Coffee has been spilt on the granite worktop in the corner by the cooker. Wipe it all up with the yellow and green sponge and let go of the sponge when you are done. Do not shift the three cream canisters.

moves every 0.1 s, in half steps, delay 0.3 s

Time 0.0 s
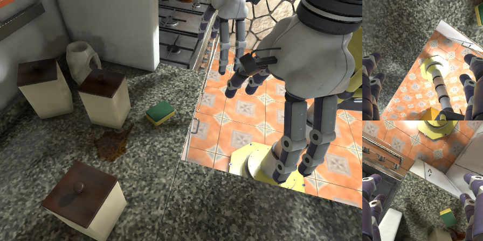C551 R539615436500600500527500404201t529383735i529616735m471616735r471384735e572540549 L549590324500600500473500596202t529617735i529383734m471383734r471617734e645501256

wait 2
L500500498
L501498494500498500500
L501498490
L502498488502496502500
L502498484502496502500
L502496482502494502500
L501494478502494502500
L501494476502494502500
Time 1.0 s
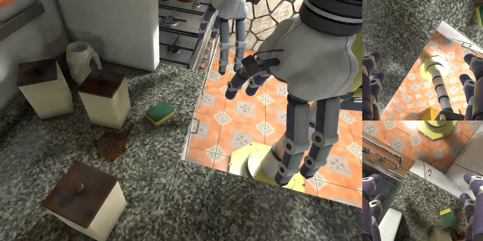C551 R539615436500600500527500404201t529383735i529616735m471616735r471384735e572540549 L549590323499600501471499596202t529617735i529383734m471383734r471617734e646502255

L504496472502492502500
L504496468502490502500
L504496466502490502500
L505496464504490502500e527514481
L505498462504490502500
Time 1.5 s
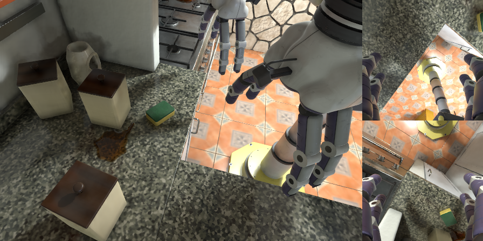C551 R539615436500600500527500404201t529383735i529616735m471616735r471384735e572540550 L549589317497600503466496594202t529617735i529383734m471383734r471617734e651505251

L507498461504490502500
L507498459504488502500
L507500459504488502500
L509502459504488502500
L509504459504488502500
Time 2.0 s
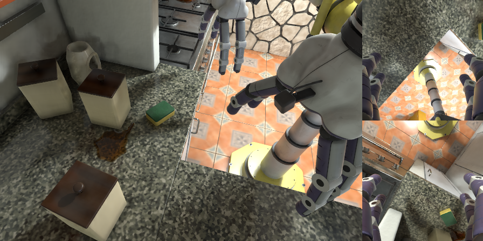C551 R539615436500600500527500404201t529383735i529616735m471616735r471384735e572540550 L551588308494600507457491590202t529617735i529383734m471383734r471617734e658510244

L510508457504486502500
L507508459506486503500
L509510461506488503500
L509512461506488501500
L509516463508488501500
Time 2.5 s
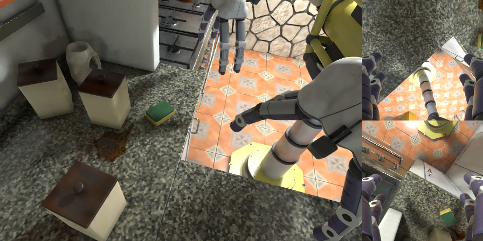C551 R539615436500600499527499404201t529383735i529616735m471616735r471384735e572540550 L553589297490599511447485584202t529617735i529383734m471383734r471617734e667520236

L506518467508488501500
L506522469508488501500
L506524472506488501500
L505524476506488499500e511550475
L503526478508490499500e505556474
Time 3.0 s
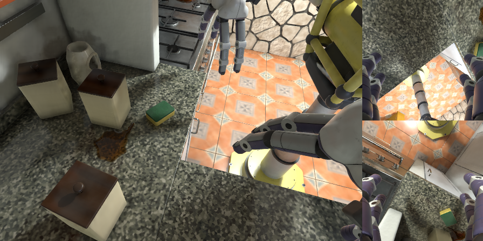C551 R539615436500600499527499404201t529383735i529616735m471616735r471384735e572540550 L555592287486597519438477575202t529617735i529383734m471383734r471617734e674533227

L500530482510490499500e503562474
L498530488508492499500e499558478
L497532494508492499500e495560479
L494532497508492497500e490558481
L494532501508494497500e484560482
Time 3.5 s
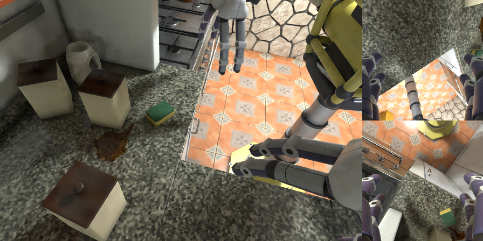C551 R539615436500600500527499404201t529383735i529616735m471616735r471384735e572540550 L555599281483595526431470566202t529617735i529383734m471383734r471617734e677548220

L489532507508496497500e480560483
L489532511508496499500e475560487
L486532516508496497500e472566486
L485530522506498497500e465566487
L483528524506500499500e463562491
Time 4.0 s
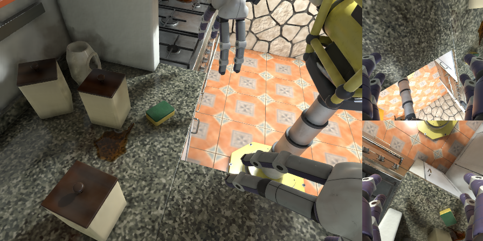C551 R539615436500600500527500404201t529383735i529616735m471616735r471384735e572540550 L554606281482592534427464558202t529617735i529383734m471383734r471617734e675565215

L480526532506500499500e456558494
L479524536506500499500e452558496
L477524537504500497500e450552500
L477518541504502499500e448544499
L478518546504502497500
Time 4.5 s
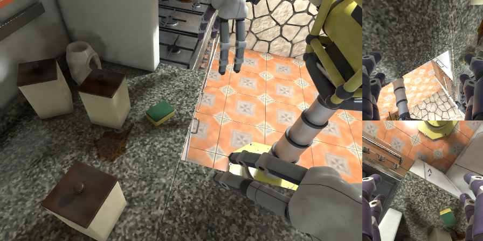C551 R540615436500600500527500404201t529383735i529616735m471616735r471384735e572540549 L549614287482590540425461554202t529617735i529383734m471383734r471617734e667580212

L478514548504502499500
Re500500500 L478514550502502498500e446532509
L477510552502504500500e446522509
L475506557502504500500e440518510
L476506561500506500500e436518514
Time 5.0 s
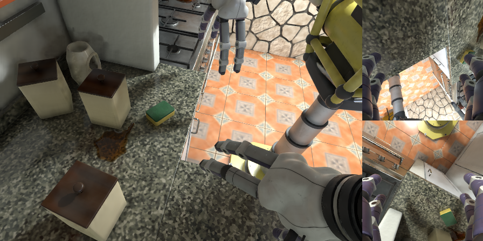C551 R539615436500600500527500404201t529383735i529616735m471616735r471384735e572540549 L544619298484589544425461553202t529617735i529383734m471383734r471617734e653592213

L479504556e444514515
L483500552500504500500e450508514
L483498552498504502500e450504516
L483498552498504502500e452500516
L483496552498504502500e451496518
